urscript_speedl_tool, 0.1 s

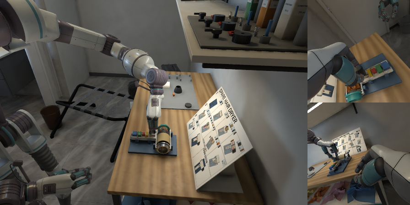R -272 661 481, 40 50 77, 92 -25 -32, 6, tips 22 45 153, 30 71 155, 6 71 154. L 3 627 710, 1 100 1, -1 -1 100, 6, tips 23 -38 153, 24 -75 155, 9 -55 83. Base. Camera 728, 1 56 83, 100 -2 0

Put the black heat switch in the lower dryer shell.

speedl(in_tool([0.000, 0.000, 0.000, 0.00, 0.00, 0.00]), a=5) # right
rq_move(241) # right
set_thumb([0.000, 0.000, 0.000]) # right
set_index([0.000, 0.000, 0.000]) # right
set_middle([0.000, 0.000, 0.000]) # right
speedl(in_tool([0.001, -0.003, 0.015, 0.02, 0.04, 0.22]), a=5) # left
rq_move(255) # left
set_thumb([0.000, 0.000, 0.000]) # left
set_index([0.000, 0.000, 0.000]) # left
set_middle([0.000, 0.000, 0.000]) # left
set_base([0.000, 0.000, 0.00])
